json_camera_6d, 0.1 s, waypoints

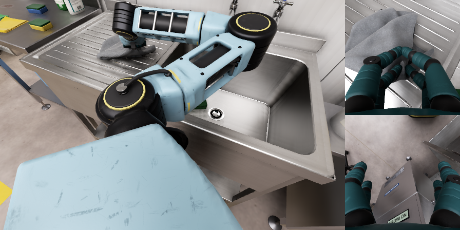R 427 300 107, 0 60 80, -34 -75 56, 112, tips 19 -66 131, 19 66 131, -19 66 131, -19 -66 131. L -154 -298 621, -14 -22 96, 98 -15 11, 0, tips 19 5 132, 19 -6 133, -19 -7 133, -19 11 133. Camera 1299, 0 -60 -80
{"right": {"position": [0.427, 0.300, 0.107], "rotation": [-0.940, 0.275, -0.204, -0.342, -0.754, 0.560], "gripper": 0.112, "thumb": [0.019, -0.066, 0.131], "index": [0.019, 0.066, 0.131], "middle": [-0.019, 0.066, 0.131], "ring": [-0.019, -0.066, 0.131]}, "left": {"position": [-0.154, -0.298, 0.621], "rotation": [-0.121, -0.963, -0.240, 0.982, -0.151, 0.111], "gripper": 0.000, "thumb": [0.019, 0.005, 0.132], "index": [0.019, -0.006, 0.133], "middle": [-0.019, -0.007, 0.133], "ring": [-0.019, 0.011, 0.133]}}

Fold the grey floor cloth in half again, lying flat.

{"right": {"position": [0.427, 0.299, 0.108], "rotation": [-0.940, 0.275, -0.204, -0.342, -0.754, 0.560], "gripper": 0.112, "thumb": [0.019, -0.066, 0.131], "index": [0.019, 0.066, 0.131], "middle": [-0.019, 0.066, 0.131], "ring": [-0.019, -0.066, 0.131]}, "left": {"position": [-0.154, -0.289, 0.637], "rotation": [-0.113, -0.979, -0.168, 0.987, -0.131, 0.097], "gripper": 0.000, "thumb": [0.019, -0.009, 0.125], "index": [0.019, 0.018, 0.119], "middle": [-0.019, 0.019, 0.119], "ring": [-0.019, -0.014, 0.120]}}
